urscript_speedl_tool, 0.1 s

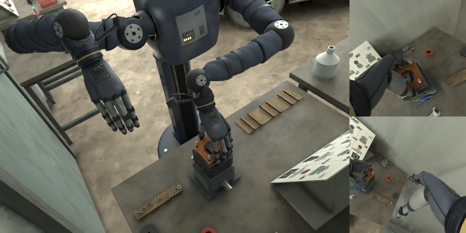R -201 450 444, 0 100 0, 52 0 -85, 96, tips 15 -12 123, 21 106 124, 4 106 125, -13 107 122, -28 104 102. L 1 702 480, -13 99 -9, -50 1 87, 82, tips 15 1 125, 20 -99 126, 5 -92 126, -13 -94 122, -28 -95 107. Base. Camera 894, -12 74 66, 99 16 0

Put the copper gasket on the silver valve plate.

speedl(in_tool([0.000, 0.000, 0.000, 0.00, 0.00, 0.00]), a=5) # right
rq_move(0) # right
set_thumb([0.000, 0.000, 0.000]) # right
set_index([0.000, 0.000, 0.000]) # right
set_middle([0.000, 0.000, 0.000]) # right
set_ring([0.000, 0.000, 0.000]) # right
set_little([0.000, 0.000, 0.000]) # right
speedl(in_tool([0.000, 0.000, 0.000, 0.00, 0.00, 0.00]), a=5) # left
rq_move(36) # left
set_thumb([0.000, 0.023, 0.000]) # left
set_index([0.000, -0.023, -0.001]) # left
set_middle([0.010, -0.020, 0.000]) # left
set_ring([0.000, -0.020, -0.010]) # left
set_little([0.000, 0.000, 0.000]) # left
set_base([0.000, 0.000, 0.00])
